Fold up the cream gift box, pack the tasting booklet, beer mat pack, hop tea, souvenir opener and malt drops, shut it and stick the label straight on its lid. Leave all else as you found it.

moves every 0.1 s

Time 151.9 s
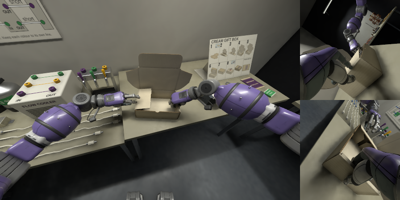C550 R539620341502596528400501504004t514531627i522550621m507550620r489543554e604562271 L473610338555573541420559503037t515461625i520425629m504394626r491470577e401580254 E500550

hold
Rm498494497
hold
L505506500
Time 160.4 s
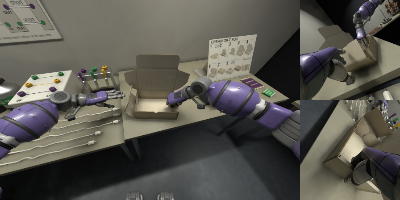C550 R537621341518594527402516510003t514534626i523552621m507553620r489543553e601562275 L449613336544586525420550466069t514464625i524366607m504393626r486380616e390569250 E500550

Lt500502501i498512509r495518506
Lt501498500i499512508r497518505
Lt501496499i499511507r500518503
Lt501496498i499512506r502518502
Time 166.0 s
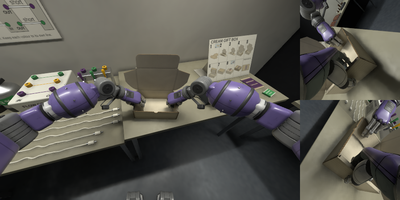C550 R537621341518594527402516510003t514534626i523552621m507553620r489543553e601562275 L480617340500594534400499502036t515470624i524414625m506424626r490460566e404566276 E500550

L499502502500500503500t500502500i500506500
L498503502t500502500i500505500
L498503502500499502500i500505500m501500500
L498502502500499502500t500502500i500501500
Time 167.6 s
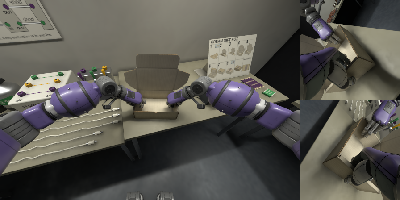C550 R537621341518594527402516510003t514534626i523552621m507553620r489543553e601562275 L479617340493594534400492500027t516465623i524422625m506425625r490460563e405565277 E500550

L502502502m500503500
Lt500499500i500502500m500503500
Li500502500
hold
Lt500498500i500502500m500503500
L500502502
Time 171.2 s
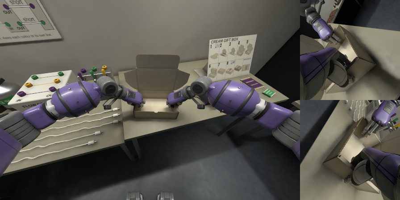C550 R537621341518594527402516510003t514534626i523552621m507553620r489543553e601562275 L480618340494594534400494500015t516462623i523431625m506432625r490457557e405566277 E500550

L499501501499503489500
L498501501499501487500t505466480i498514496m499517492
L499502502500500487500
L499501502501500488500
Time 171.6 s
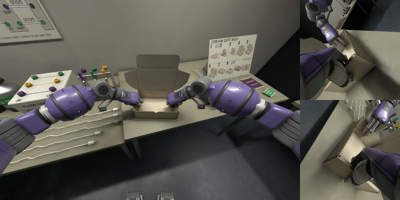C550 R537621342518594527402516510003t514534626i523552621m507553620r489543553e601562275 L479618340511593534401511503008t515457621i523434624m505435624r490457557e403568272 E500550

L498501502500500488500
L499501501500500490500t506471483i499510497m500516493r499500499
L499501501500500492500m500517493
Lt506472484m500518492
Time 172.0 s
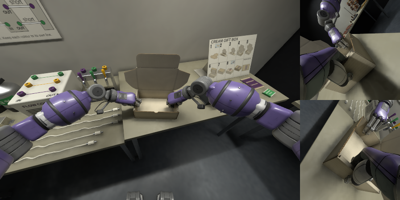C550 R537621342518595527402516510003t514535626i523552621m507553620r489543553e601562275 L477618340524591534403525503003t514453620i522436624m505435624r489457556e401571268 E500550

L500501502i499512496m500519491
hold
hold
L503501501500500507500
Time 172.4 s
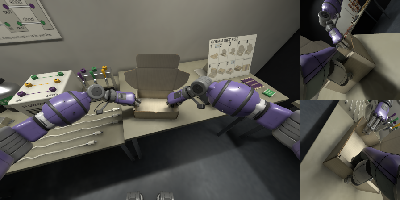C550 R537621342518595527402516510003t514535626i523552621m507553621r489543553e601562275 L477618340525591534403526503003t515453620i523436624m506434624r489457556e402571268 E500550

L505502501500500514500e501486514
L505503501499500516500
L505506501499500517500
L504508501500498517500
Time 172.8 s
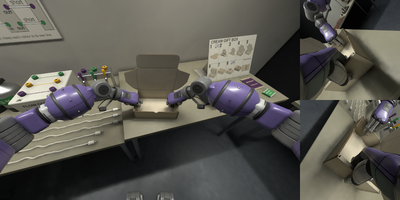C550 R537622342518594527402516510003t514535626i523552621m507553621r489543553e601562275 L478618341504594534400503503003t515454621i523436624m506436623r489457556e403566274 E500550

L503511501500496516500
L503513501499495515500
L502514501499496512500i499513496m499515494
L501515502499497510500
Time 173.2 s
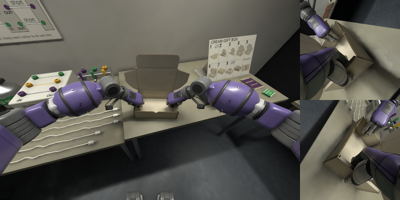C550 R537622342518594527402516510003t514535626i523552621m507553621r489543553e601562276 L478619341484592535401484497004t515456621i523438623m505438622r489457556e407564279 E500550

L500516502499497509500
L499516502
Lt506468481
hold
hold
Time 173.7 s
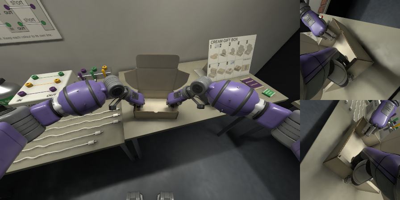C550 R537622342518594527402516510003t514535626i523552621m507553621r489543553e601562276 L479619341478591536403478495004t514458622i523439623m505439622r489457556e409564281 E500550

R501511500t503527490i499496498m499495498r500500501 L498511502t503482492i499505498m501507498
R501506500t499500500i500499500m500499500 L497506502t500499500i500500501m500501500
R501504500t500499500i500501500m500501500 L497504502t500501500i500499500m500499500
R501501500t500499500i500502500m500502500 L498502502499499502500t500501500i500499500m499498500
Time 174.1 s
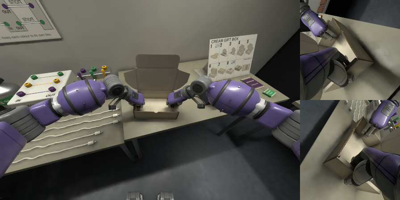C550 R537621341518595526402517509007t514532626i523553622m507554621r489543553e601561275 L479618340477591534403477495008t514460622i523437623m505438622r489457556e408564280 E500550

R501499500t501499499i500502500m500503500 L498499502t500501499i500498499m500498500
R501495500t501498499i500502500m500503500 L498495501t500502500i500498500m500497500
R501484500t501491498i501512502m501511502r500499502 L498485500500500500500t500514501i501489501m500489501r500501504
R501473500501500501500t500488499i502523503m500517504r500498505 L499476500500500499500t500522502i501479502m501480502r501502506
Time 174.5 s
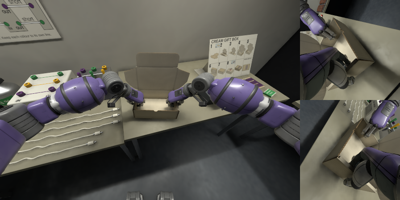C550 R538616341518595525402516510021t515527625i523563623m507563622r489542555e601560275 L478613340476591534403476494025t514468623i523429624m505429623r489458558e408562280 E500550

R502469499502499503500t500485499i501526502m500521503r501499505 L500473500500501496500t501525502i501476502m501479503r501502507
R505470498503498504500t500485500i500521501m499521502r501499505e512486495 L500474500499502494500t501519501i500485501r500501505
R506469499504497505500t500488500i499513501m500515501r500499506e514485493 L499473500500503492500i500496500m501496500r500500504
R506471498504497505500i500505500m500507500r500499506 L499477500500503492500i500503500m501501500
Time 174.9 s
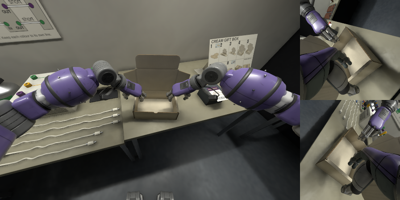C550 R539602340512594531401510507063t515510624i524589626m507587625r490540563e607554273 L478601340486593535401486498064t515491624i524411625m506412625r490459565e405558280 E500550

R503482499i500499500m500501500 L499487500499502495500i500504500m500503500
Ri500497500m500498500 L500496500499501498500i500503500m500502500
R500501501500500500500i500497500
R500501500m500499500
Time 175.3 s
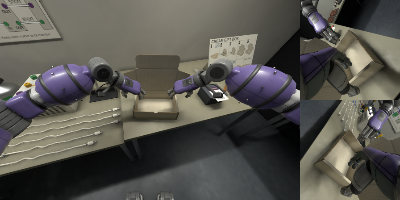C550 R540599340510594533401508506063t515508624i524586625m507585625r490540566e608552271 L478599340489593534401489499063t515492624i524414625m506415625r490459566e403557279 E500550

hold
hold
R500501499 L501501499
L501501498
R501501499
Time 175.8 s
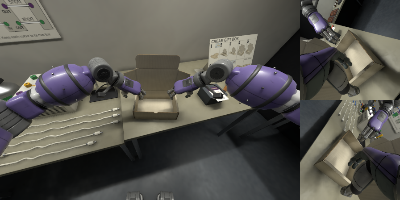C550 R540599340510594533401508506063t515508624i524585625m507585625r490540566e608552271 L478599340489593534401489499063t515492624i524414625m506415625r490459566e403557279 E500550

hold
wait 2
Lt500501500i500498500
Lt500510500i500488497m500493499r500501505
Lt500526496i499472492m499478496r499493526
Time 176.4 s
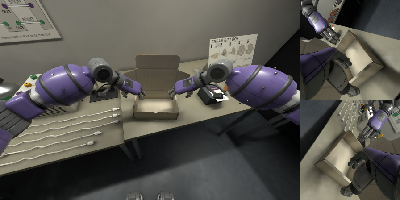C550 R540599340510594533401508506063t515508624i524585625m507585625r490540566e609552271 L478599340489593534401489499068t515495625i524410625m506413625r490460567e403557279 E500550

Lt500536487i498466486m498467490r497458547
Lt499532484i498470485m498469488r492424536
Lt498518487i498483489m499477487r496424510
Lt500507493r502452491
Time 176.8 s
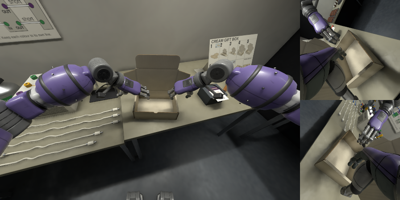C550 R540599340510594533401508506063t515508624i524585625m507585625r490540566e609552271 L478599340489593534401489499096t514534610i521372609m504375612r483390614e403557279 E500550

Lt501503496r504480491
Lr504492496
Rt500499500i500502500m500501500 Lr502497498
Rt500490500i500513498m500507499r500500505
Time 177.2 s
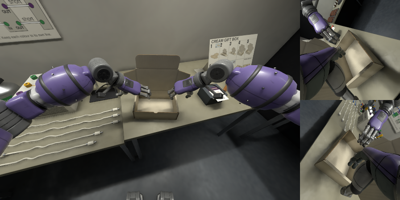C550 R540599340510594533401508506063t514508624i524586625m507585625r490540566e609552271 L478599340489593534401489499096t515536606i521370607m504370608r488369605e403557279 E500550

Rt500475496i499528492m499522496r498507526
Rt500464487i498535486m498532490r497543547
Rt499468484i497529485m498531488r499580534
Ri498517489m498523487r500580508
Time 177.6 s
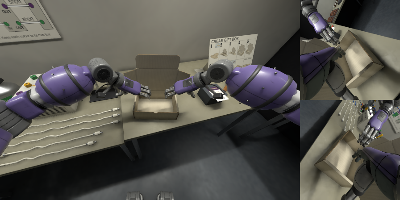C550 R540599340510594533401508506096t514471614i522623612m505618616r490582615e609552271 L478599340489593534401489499096t515536606i521370607m504370608r488369604e403557279 E500550

Rt501493493r498547490
Rt502498496r499517492
Rt500499498m500502499
R502491499499503501500t500499499 L503492498500501499500t500495505i500505504m500505504r500505504e499493502
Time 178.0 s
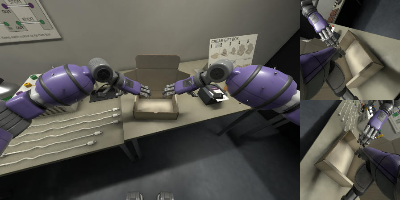C550 R540599340510594533401508506096t515464606i521630607m504630608r488630605e609552271 L478599340489593534401489499096t515536606i521370607m504370608r488369604e403557279 E500550

R508473498498508501500 L510474493498504499500
R518461495498512501500 L519463488497506498500i500504504m500504504r500505504
R528463491497514502500 L529466482496508498500i500499500m500499500
R536472489497515502500 L534476478496508498500t500491505i500505503m500503501
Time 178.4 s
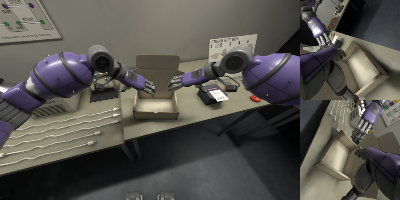C550 R548585337513595528403506522096t515463606i521630607m504631608r487630605e614546267 L487587334494595531401492508096t515532611i521375611m504374612r488375609e406553284 E500550

R541479488497515502500 L537481477496507498500t500499501i500502501m500501501
R544485487497515502500 L539483476495507498500t500493504i500506503m500504502
R546488486497516502500 L541485475495508497500t500505498i500499500m500500501
R546490486498515503500 L540487475495509497500t500498502i500501501m500501501
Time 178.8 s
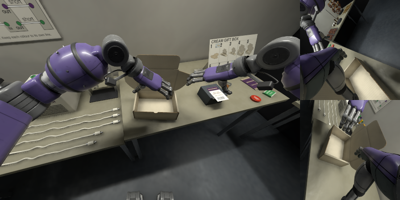C550 R567578331515597520411505545096t515463606i521630607m504631608r487630605e622539252 L504579323501597525402496520096t515527614i521379613m504377614r488375609e416552291 E500550

R546493486498515503500 L538488477494510498500t500504498i500497499m500498500
R548494486498515502500 L531490481495508498500
R548495486498515502500 L515495491497504499500
R548495486498515503500
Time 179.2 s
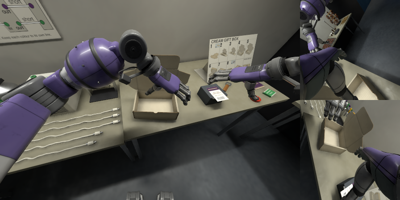C550 R587575325515598514423503564096t515463606i521630607m504631608r487630605e626530236 L516575316506598518405500531096t515530613i521376612m504375614r488375609e426551296 E500550

R547496486498515503500
R547497486498515503500
R548497486499516503500e499485475
R546498486499516503500e498490477 Le498497500
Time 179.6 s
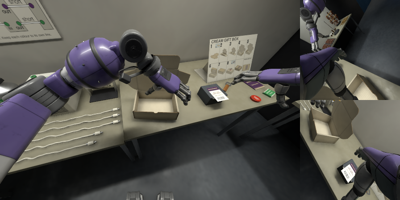C550 R608573319513599509440501580096t515463606i521630607m504631608r487630605e627522224 L516575316506598518405500531096t515530612i521376612m504375614r488375609e426551296 E500550

R544498486499516503500
R539498488500517504500
R532499491500517504500
R520499494500513502500
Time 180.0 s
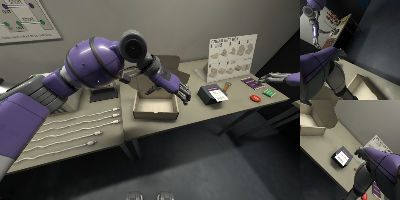C550 R625573313508599506462498592096t515463606i521630607m504631608r487630605e626518216 L516575316506598518405500531096t515530612i521376612m504375614r488375609e425551296 E500550

R509499497500507501500
hold
hold
hold
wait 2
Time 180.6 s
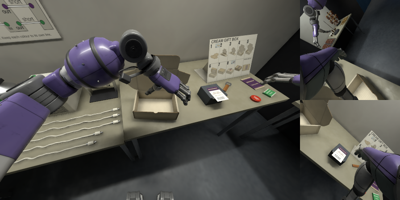C550 R628572313508600505468498595096t515463606i521630607m504631608r487630605e626517215 L516575316506598518405500531096t515530612i521376612m504375614r488375609e425551296 E500550

R499500501 L500499500
hold
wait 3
B500499501
B500497501
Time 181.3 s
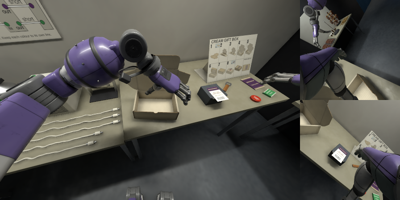C550 R627572313508600505467498595096t515463606i521630607m504631608r487630605e626517215 L516575316506598518405500531096t515530612i521376612m504375614r488375609e426550296 E500550

R501500500 B500495502
B500494503
B500493504
B501491504
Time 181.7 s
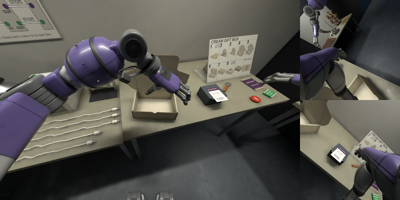C550 R627572313508600505468498595096t515463606i521630607m504631608r487630605e626517215 L516575316506598518405500531096t515530612i521376612m504375614r488375609e425550296 E500550

B501489504
L501500501 B501488505
B501487506
B501485506
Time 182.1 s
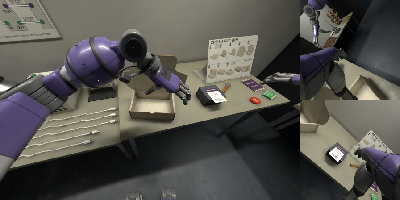C550 R627572313508600505468498595096t515463606i521630607m504631608r487630605e626518215 L516575316506598518405500531096t515530612i521376612m504375614r488375609e426550296 E500550

B500484507
B500482508
B501481508
B502479509
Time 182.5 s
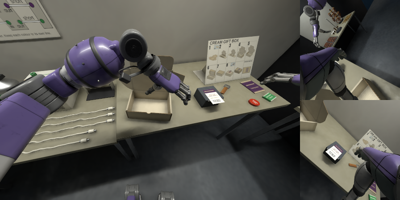C550 R628572313508600505468498595096t515463606i521630607m504631608r487630605e626518216 L516575316506598518405500531096t515530612i521376612m504375614r488375609e426550296 E500550

B501478509
B501477510
B501476511
B502475511
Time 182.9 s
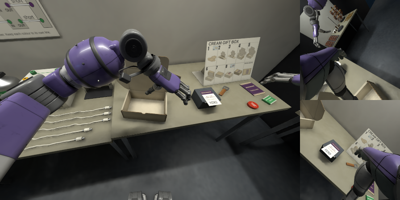C550 R627572313508600505467498595096t515463606i521630607m504631608r487630605e626518216 L516575316506598518405500531096t515530612i521376612m504375614r488375609e425550296 E500550

B502473512
B502473512
B501471513
B501470513
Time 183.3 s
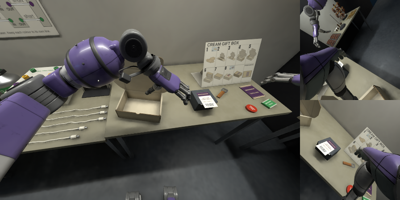C550 R627572313508600505467498595096t515463606i521630607m504631608r487630605e626518215 L516575316506598518405500531096t515530612i521376612m504375614r488375609e426550296 E500550

B502468513
B502467514
B502467514
B502466515
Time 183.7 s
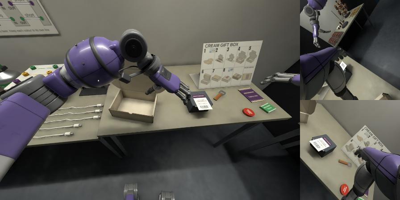C550 R627572313508600505467498595096t515463606i521630607m504631608r487630605e626518215 L516575316506598518405500531096t515530612i521376612m504375614r488375609e426550296 E500550

B502466515
B502464516
B502464516
B502463516
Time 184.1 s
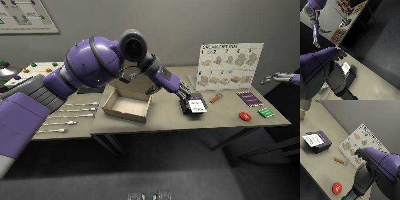C550 R627572313508600505468498595096t515463606i521630607m504631608r487630605e626518215 L516575316506598518405500531096t515530612i521376612m504375614r488375609e426550296 E500550

B503463516
B503462516
B502460517
B502461517
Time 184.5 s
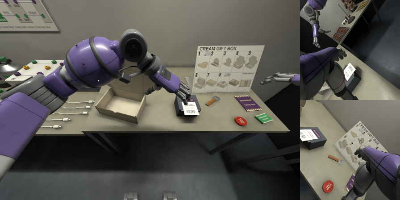C550 R628572313508600505468498595096t515463606i521630607m504631608r487630605e626517215 L516575316506598518405500531096t515530612i521376612m504375614r488375609e426550296 E500550

B503461517
B503460517
B502460518
B502459518
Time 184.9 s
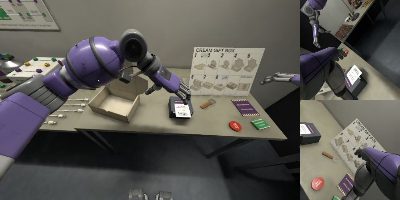C550 R628572313508600505468498595096t515463606i521630607m504631608r487630605e626517215 L516575316506598518405500531096t515530612i521376612m504375614r488375609e426550296 E500550

B502460517
B503459518
B503459518
B503459518
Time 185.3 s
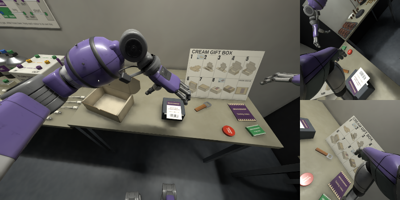C550 R628572313508600505468498595096t515463606i521630607m504631608r487630605e626518215 L516575316506598518405500531096t515530612i521376612m504375614r488375609e426550296 E500550

B502460517
B502459518
B503459518
B503459518
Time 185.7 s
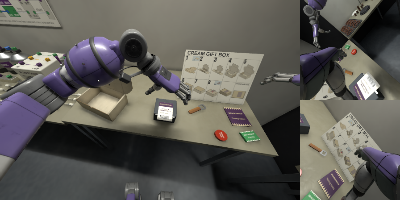C550 R628572313508600505468498595096t515463606i521630607m504631608r487630605e626518216 L516575316506598518405500531096t515530612i521376612m504375614r488375609e426550296 E500550

B502459517
B502460517
B503462517
B503462517
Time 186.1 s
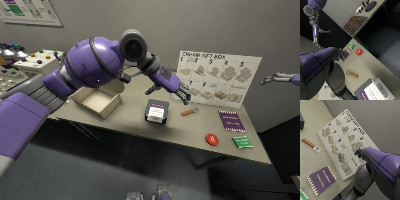C550 R627572313508600505467498595096t515463606i521630607m504631608r487630605e626518216 L516575316506598518405500531096t515530612i521376612m504375614r488375609e425550296 E500550

B502462517
B502462516
B502462516
B502463516
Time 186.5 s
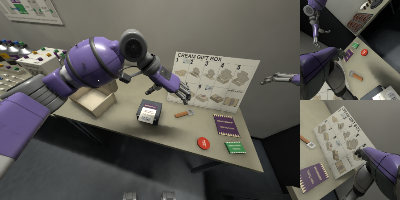C550 R627572313508600505468498595096t515463606i521630607m504631608r487630605e626518216 L516575316506598518405500531096t515530612i521376612m504375614r488375609e425550296 E500550

B502465515
B502466515
B502467515
B502467514
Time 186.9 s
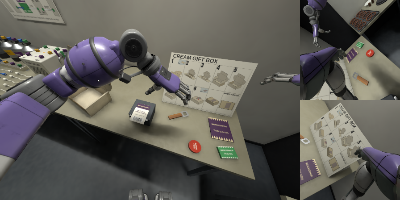C550 R627572313508600505468498595096t515463606i521630607m504631608r487630605e626518215 L516575316506598518405500531096t515530612i521376612m504375614r488375609e426550296 E500550

B502468514
B502468514
B502469513
B502471512
